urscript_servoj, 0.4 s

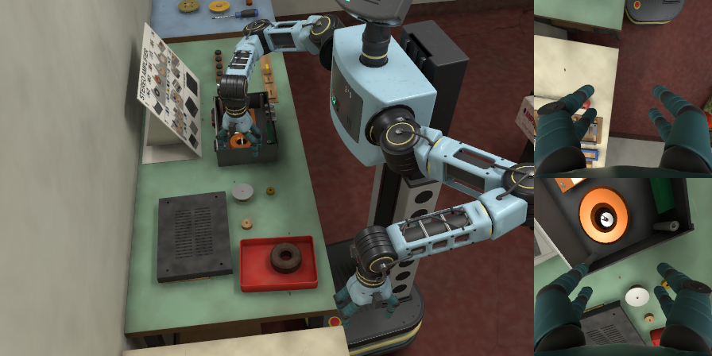R joints 53 55 -64 128 71 -99 -80, 366 -178 926, -1 0 -100, -84 55 0, 90, tips 18 -53 131, 19 53 131, -19 54 131, -19 -53 131. L joints 69 126 -74 130 98 -81 3, 247 480 1001, 0 0 -100, -100 2 0, 76, tips 19 46 131, 19 -46 131, -19 -46 131, -19 46 132. Torso joints 720. Base. Camera 561 986 2030, -16 -67 -73, -96 27 -4
servoj([0.9307, 0.9547, -1.1098, 2.2261, 1.2422, -1.7205, -1.3997]) # right
rq_move(50) # right
set_thumb([0.018, -0.053, 0.131]) # right
set_index([0.019, 0.053, 0.131]) # right
set_middle([-0.019, 0.054, 0.131]) # right
set_ring([-0.019, -0.053, 0.131]) # right
servoj([1.1979, 2.1995, -1.2959, 2.2604, 1.7137, -1.4102, 0.0562]) # left
rq_move(82) # left
set_thumb([0.019, 0.046, 0.131]) # left
set_index([0.019, -0.046, 0.131]) # left
set_middle([-0.019, -0.046, 0.131]) # left
set_ring([-0.019, 0.046, 0.132]) # left
set_torso([0.720])
set_base([0.000, 0.000, 0.0000])

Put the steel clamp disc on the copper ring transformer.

servoj([1.0016, 0.5457, -1.2421, 1.9640, 1.1252, -1.7532, -0.7246]) # right
set_thumb([0.018, -0.054, 0.131]) # right
set_middle([-0.019, 0.053, 0.131]) # right
servoj([1.1991, 2.2026, -1.2958, 2.2623, 1.7156, -1.4106, 0.0549]) # left
rq_move(83) # left
set_thumb([0.019, 0.046, 0.130]) # left
set_middle([-0.019, -0.046, 0.130]) # left
